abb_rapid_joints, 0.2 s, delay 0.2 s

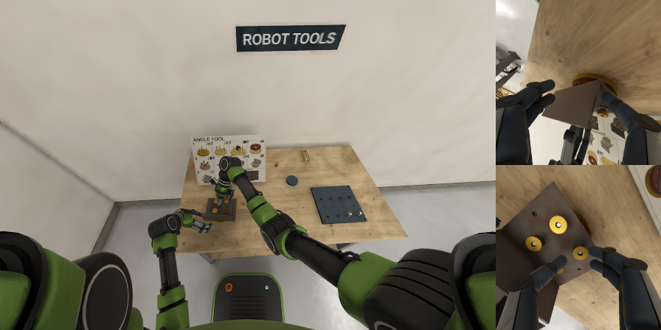R joints -32 30 65 38 -111 72, 499 115 93, 0 0 -100, 86 -51 0, 32, tips 0 -26 145, 12 24 146, -12 24 146. L joints 21 -23 121 20 -64 -148, 393 210 87, 17 -61 -77, 76 58 -29, 69, tips 0 44 145, 12 -42 146, -12 -42 146. Torso joints 707. Base. Head 0 52. Camera 108 2 887, 62 0 -78, 0 -100 0
T_ROB_R: MoveAbsJ [-32.0,30.0,65.3,38.0,-111.3,71.7], vmax, fine, tool0;
T_ROB_R: g_MoveTo 32.4;
T_ROB_R: Set_thumb [0.0,-25.6,145.1];
T_ROB_R: Set_index [11.5,23.6,146.1];
T_ROB_R: Set_middle [-11.5,24.3,146.4];
T_ROB_L: MoveAbsJ [20.7,-22.8,121.0,19.7,-64.4,-148.3], vmax, fine, tool0;
T_ROB_L: g_MoveTo 69.1;
T_ROB_L: Set_thumb [0.0,43.9,145.4];
T_ROB_L: Set_index [11.5,-42.3,146.5];
T_ROB_L: Set_middle [-11.5,-42.3,146.5];
Set_torso [707.5];
Set_base [0.0,0.0,0.0];
Set_head [0.0,51.6];

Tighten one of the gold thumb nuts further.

T_ROB_R: MoveAbsJ [-32.0,30.4,64.4,37.5,-111.9,70.2], vmax, fine, tool0;
T_ROB_R: g_MoveTo 32.7;
T_ROB_R: Set_thumb [0.0,-24.9,144.8];
T_ROB_R: Set_index [11.5,23.9,146.1];
T_ROB_R: Set_middle [-11.5,23.8,146.3];
T_ROB_L: g_MoveTo 69.3;
T_ROB_L: Set_thumb [0.0,43.2,145.5];
T_ROB_L: Set_index [11.5,-42.7,146.5];
T_ROB_L: Set_middle [-11.5,-42.7,146.5];
Set_base [0.0,-0.1,0.0];
